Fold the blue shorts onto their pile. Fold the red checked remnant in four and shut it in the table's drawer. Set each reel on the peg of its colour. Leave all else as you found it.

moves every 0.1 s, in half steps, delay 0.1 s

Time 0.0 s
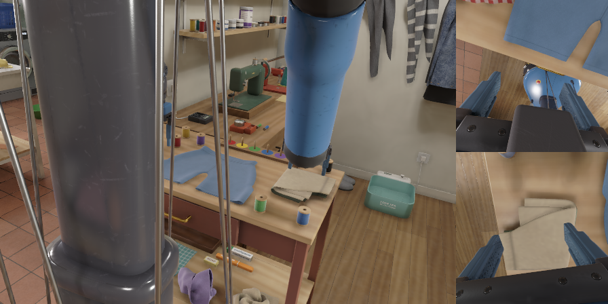C525 R568626491500600500405500532094e544573415 L446616507500600500595500468094e432581432

hold
B502503499
B507512495
B514524489
B520534484
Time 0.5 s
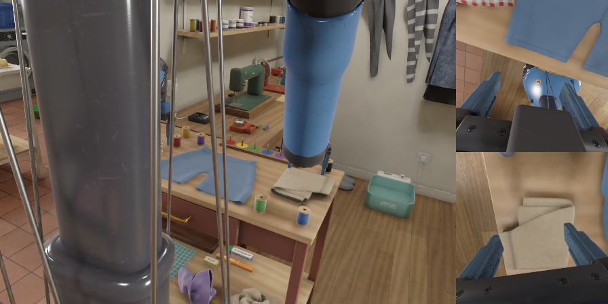C525 R568626492500600500406499533094e542573417 L445615509500600500594501467094e431581434

B525543481
B529549479
B531552477
B531552477
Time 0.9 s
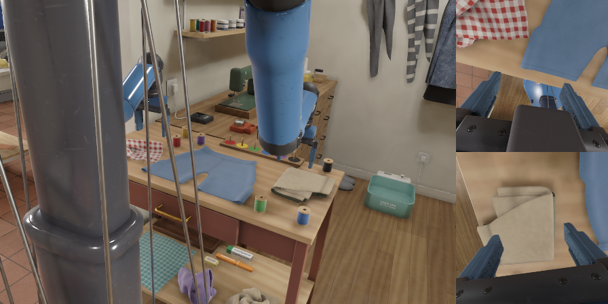C525 R559626504500600500408500539094e531573428 L438616529500600500592500461094e421581452

B530550477
B527545479
B523538483
B517529487
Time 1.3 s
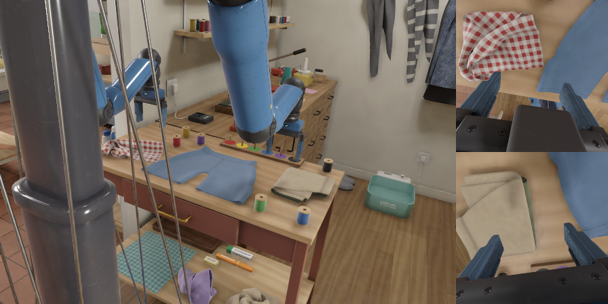C525 R552626517500600500411500545094e519573444 L433616550500600500589500455094e410581475

B510518492
hold
hold
hold
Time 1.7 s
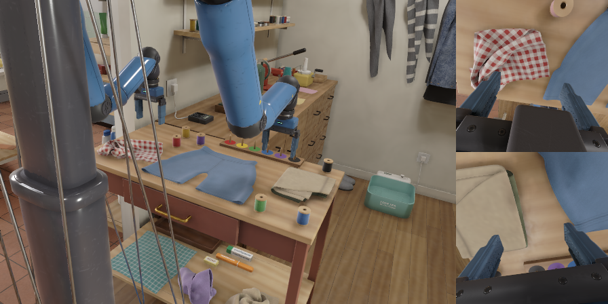C525 R550626522500600500411500546094e514573450 L431617557500600499589500454094e406581484

hold
hold
hold
hold
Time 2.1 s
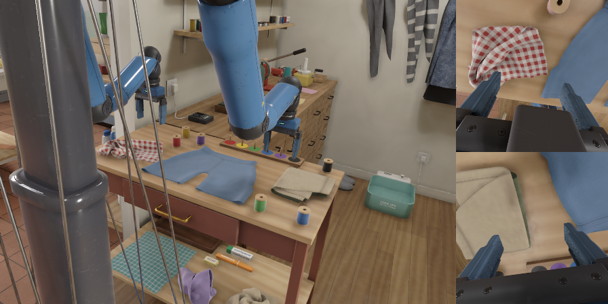C525 R551626521500600500411500546094e514573450 L432616555500600500589500454094e407581483

hold
hold
hold
R491498488500500500460 L518500498500500500460
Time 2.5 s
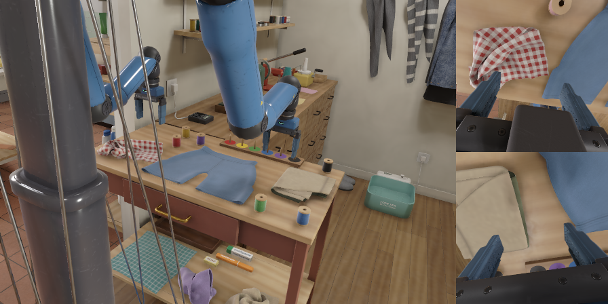C525 R551626521500600500411500546094e514573450 L432616556500600500589500454094e407581484

R481498481500500500460 L537502498503500499460
R474496472503500499460 L553502495503500497460
R470494464 L564502493503500497460
R467494456503500499460 L575502491505500498467
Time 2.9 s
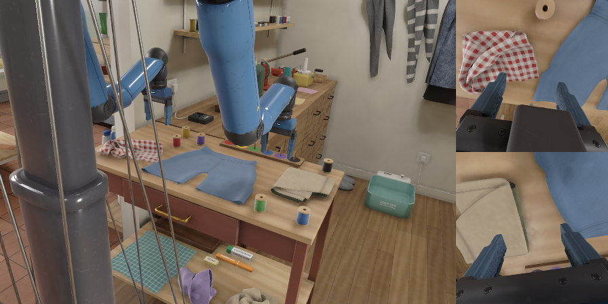C525 R546625516501600501411500546077e511575445 L441617555501600502589500454070e409581484

R462494452 L584502490505500498500
R457494447 L593502490505500498500
R457494447502500501500 L596504492505500498500
R456494446503500499500 L601504491506500496500
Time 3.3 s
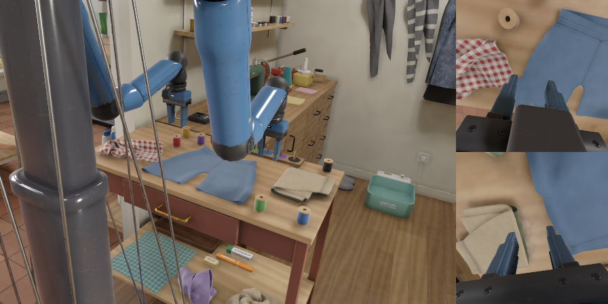C525 R538624505501600503411500546045e505580434 L460617553502600505589501454044e415579485

R454492445 L605504491506500496500
R456492446501500498500 L608504489506500496500
R457494447503500499500 L610502488506500496500
R459494449 L608502489506500496500
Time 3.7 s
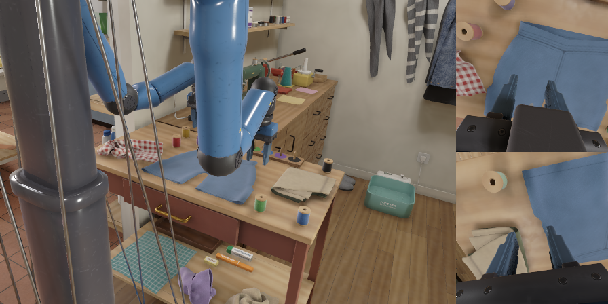C525 R528622493503600504411501546045e498584421 L483619551504599510589501454044e425576488

R464494453502500501500 L605502491506502496500
R468496459 L601504491506502496500
R472496465500500500500 L596504492506500496500
R478496473 L588502491506500496500
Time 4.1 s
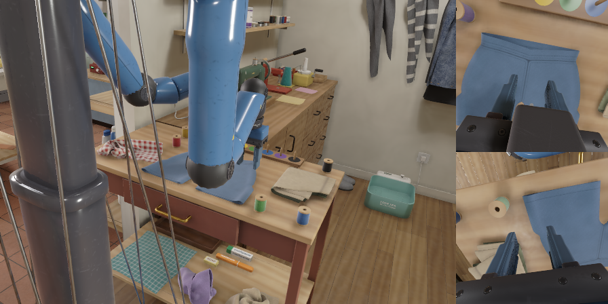C525 R519621483503600506411500546045e493584406 L509620548507599514589501453044e441567492

R483498481500500500500 L581500493506500496500
R491500490 L570500495
L559502495503500497500
R500498500 L547502498503500497500
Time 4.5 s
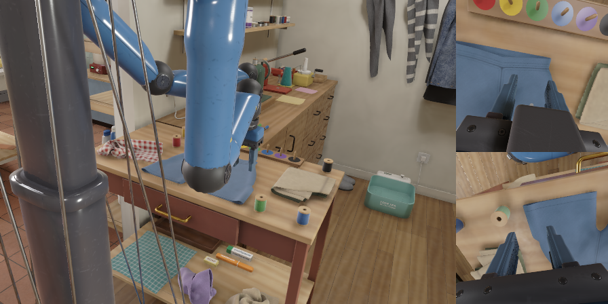C525 R517621480503600506411500546045e492584403 L523620547508598517589501454044e450560493

L535500498
L517498500
hold
hold
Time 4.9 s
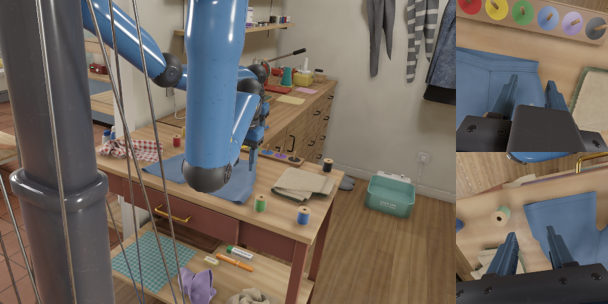C525 R517620480503600506411500546045e492584403 L529620546509598518589500454044e456555495

hold
hold
hold
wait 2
R500504500 L498504499
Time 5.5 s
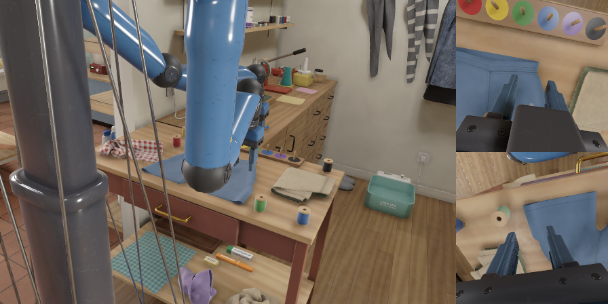C525 R517620480503600506411500546045e492584403 L529620547509598518589500454044e456555495

R500516500e499516497 L498516499e496520499
R498534499e499534497 L498532499e498538499
R500546500e499544497 L500546500e498544499
R502552501e499542496 L501552503e500542500
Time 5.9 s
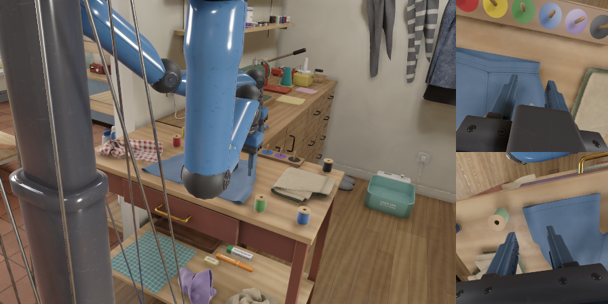C525 R517626480503600506411500546045e492588403 L529626546509598518589500454044e455559494

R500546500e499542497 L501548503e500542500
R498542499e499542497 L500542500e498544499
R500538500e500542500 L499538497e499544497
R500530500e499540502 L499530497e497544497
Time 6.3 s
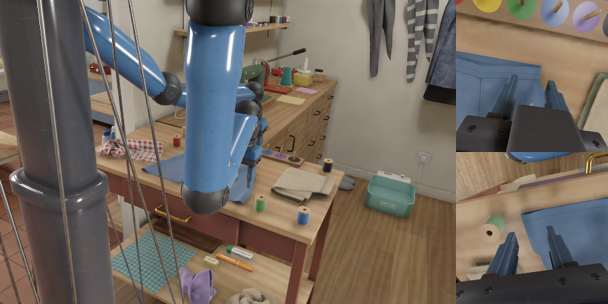C525 R517636480503600506411500546045e492597403 L529636547510598518589500454044e456568495

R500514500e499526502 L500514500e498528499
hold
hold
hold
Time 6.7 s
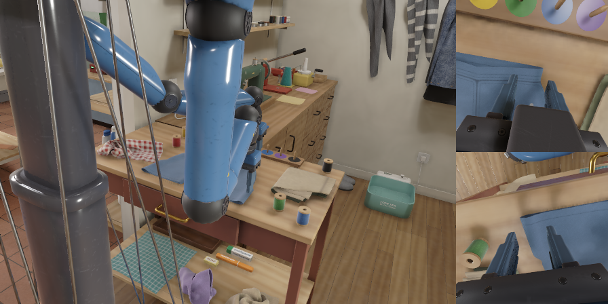C525 R517639480503600506411500546045e492603403 L529639547510598518589500454044e456574495

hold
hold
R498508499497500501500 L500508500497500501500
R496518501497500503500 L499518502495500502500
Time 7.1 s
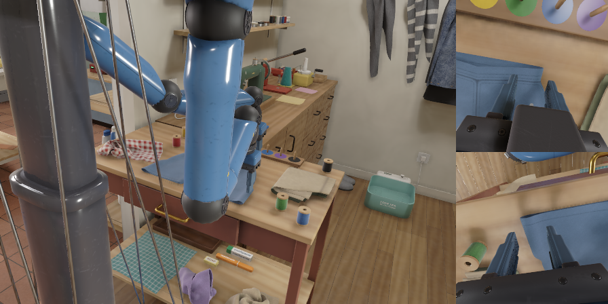C525 R517640480503600505411500546045e492603404 L529640546509598517589500454044e456573495

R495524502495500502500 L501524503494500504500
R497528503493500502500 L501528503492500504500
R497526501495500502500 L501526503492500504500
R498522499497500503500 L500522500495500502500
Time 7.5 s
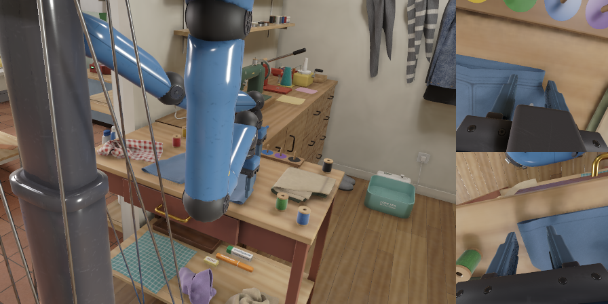C525 R516646481501600501411500546045e492603405 L529646547506599512589500454044e460566499

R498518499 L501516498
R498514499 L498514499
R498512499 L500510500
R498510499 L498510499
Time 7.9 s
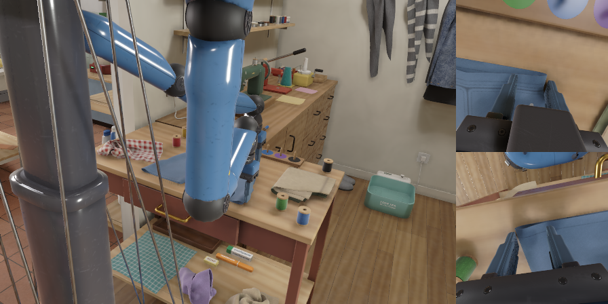C525 R516649480500600500411500546045e492603405 L529649547506599511589500454044e462563500

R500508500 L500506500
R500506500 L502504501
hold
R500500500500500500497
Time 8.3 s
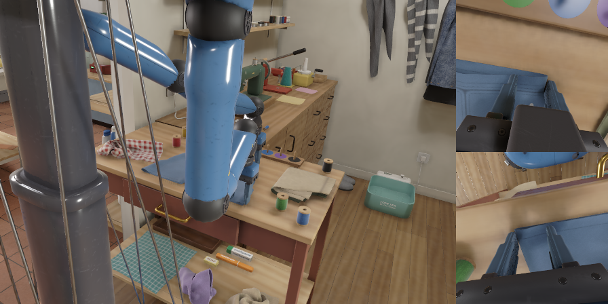C525 R516651481500600500411500546045e492603405 L529650547506599511589500454044e464560501

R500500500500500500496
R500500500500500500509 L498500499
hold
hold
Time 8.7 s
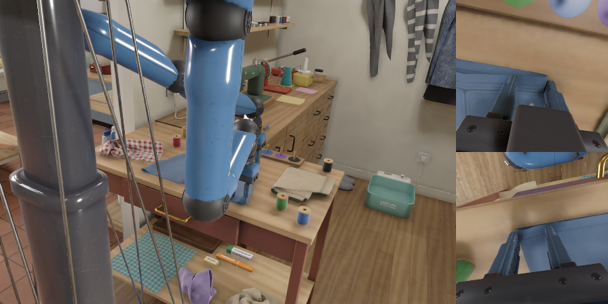C525 R516651481500600500411500546041e492603405 L529650547506599511589500454044e464560501

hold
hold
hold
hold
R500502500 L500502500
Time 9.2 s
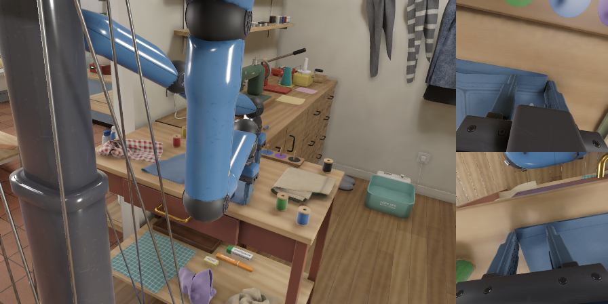C525 R516651481500600500411500546044e492603405 L529650547506599511589500454044e464560501

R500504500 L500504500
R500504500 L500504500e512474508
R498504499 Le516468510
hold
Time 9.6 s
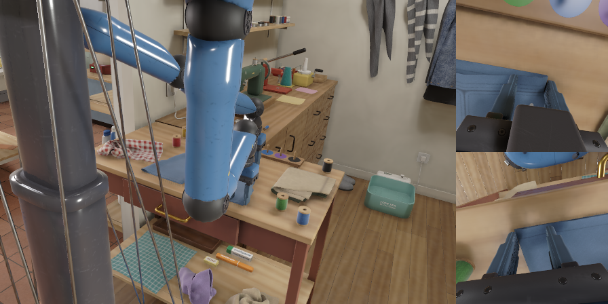C525 R516651481500600501411500546043e492603405 L529651547506599511589500454044e465557502

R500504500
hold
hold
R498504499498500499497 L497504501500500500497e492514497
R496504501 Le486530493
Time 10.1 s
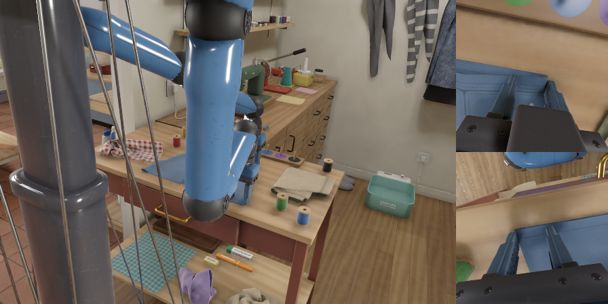C525 R516651481500600501411500546043e492603405 L529651547506599512589500454044e466555503

R492504504 L494504504
R492504504500500500497 L490504505
R492504504 L490504505498500499497
R490502505500500500497 L488502504
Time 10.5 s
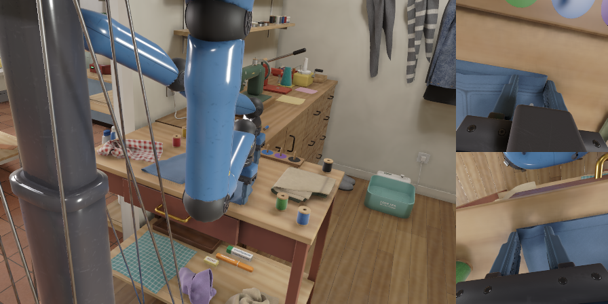C525 R515651481500600500411500546038e492603405 L528651548506599512589500454038e463561501

R490502505 L490502505500500500497
R492502504500500500497 L492502506
R495502502 L492502504500500500497
R495502502500500500497 L492502504
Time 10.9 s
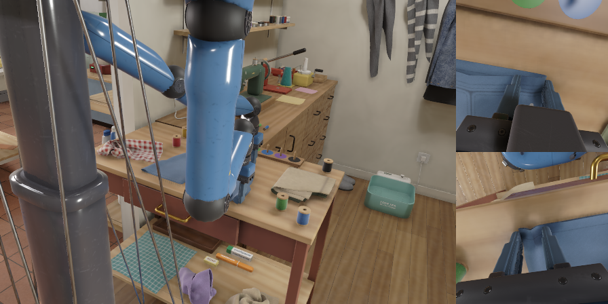C525 R513651482500600501411499547032e493603405 L526651548506599511588500453035e461564501

L495504502500500500497
R500502500498500499497
R500502500 L500502500500500500497
R500502500500500500497
